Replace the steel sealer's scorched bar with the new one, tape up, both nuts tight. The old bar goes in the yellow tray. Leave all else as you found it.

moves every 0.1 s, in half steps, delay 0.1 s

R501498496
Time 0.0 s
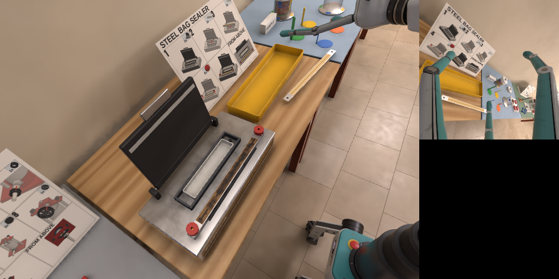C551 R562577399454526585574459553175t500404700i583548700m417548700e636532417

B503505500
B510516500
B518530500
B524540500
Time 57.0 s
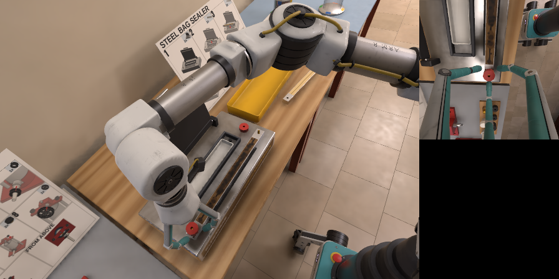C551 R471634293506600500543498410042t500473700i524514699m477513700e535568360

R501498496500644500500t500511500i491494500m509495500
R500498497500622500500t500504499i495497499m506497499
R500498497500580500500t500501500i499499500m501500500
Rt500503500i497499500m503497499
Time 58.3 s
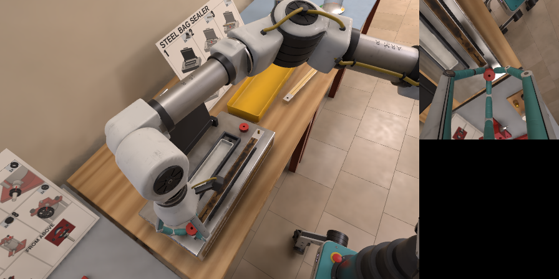C551 R470634294505600497495498400025t500482699i515510699m482509700e535566360

R503498497501356501500
R503498497501356501500t500510497i489491496m516494495
R503498497501354501500t500511497i488491496
R503498497501354499500t500513496i487490495m518493494
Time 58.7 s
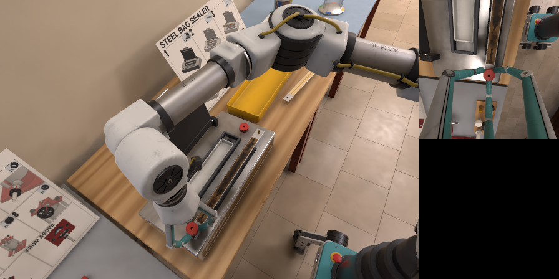C551 R471634291505600501566498425025t500482699i516509699m483509699e535569360

R503498497501354499500t500514496i485489494m520493493
R503498497501354499500
R503498497500354500500i485489494
R503498497500354500500
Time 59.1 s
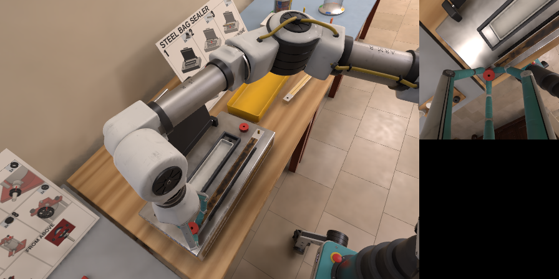C551 R474634290503600505600498494024t500482699i516509699m484509699e534571360

R504498499500356500500
R504498499500356500500
R504498499500356500500m517493494
R504498499500354500500
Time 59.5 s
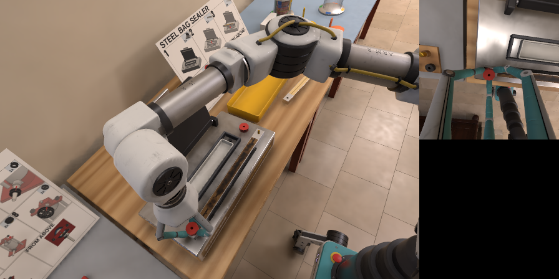C551 R477634291498600505575498566024t500481699i517508699m485509699e534573360

R504498499500354500500
R503498500500354500500
R503498500500354500500
R503498500500354500500i482490493m515491494
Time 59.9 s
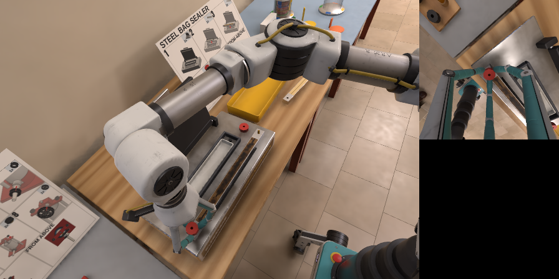C551 R479634293495600502506498600024t500482699i517508699m486510699e534575360

R503498500500356500500
R503498500500356500500
R503498500500356500500
R503498500500354500500
